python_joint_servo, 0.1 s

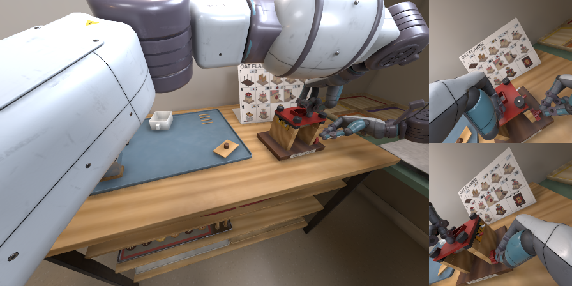R joints 93 89 -67 92 152 -48 3, 687 -507 64, -2 90 -44, 99 -6 -16, 0, tips 20 49 153, 25 62 154, 8 54 87. L joints 145 -15 -92 75 72 -92 96, 691 -396 164, 1 -1 -100, -99 -12 -1, 0, tips 30 -55 100, 26 -59 153, 8 -54 93. Torso joints 279. Camera 264 -9 400, 78 -8 -62, -11 -99 0
right.servo_j([1.622, 1.561, -1.162, 1.602, 2.653, -0.837, 0.046])
right.gripper.move(0.000)
right.move_thumb(0.020, 0.049, 0.153)
right.move_index(0.025, 0.062, 0.154)
right.move_middle(0.008, 0.054, 0.087)
left.servo_j([2.523, -0.260, -1.609, 1.303, 1.254, -1.601, 1.678])
left.gripper.move(0.000)
left.move_thumb(0.030, -0.055, 0.100)
left.move_index(0.026, -0.059, 0.153)
left.move_middle(0.008, -0.054, 0.093)
torso.move(0.279)

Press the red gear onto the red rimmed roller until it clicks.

right.servo_j([1.622, 1.518, -1.155, 1.529, 2.689, -0.935, 0.000])
right.move_thumb(0.021, 0.047, 0.153)
right.move_index(0.024, 0.071, 0.156)
right.move_middle(0.008, 0.054, 0.092)
left.servo_j([2.523, -0.261, -1.610, 1.302, 1.254, -1.601, 1.677])
left.move_index(0.025, -0.059, 0.154)
left.move_middle(0.009, -0.054, 0.093)
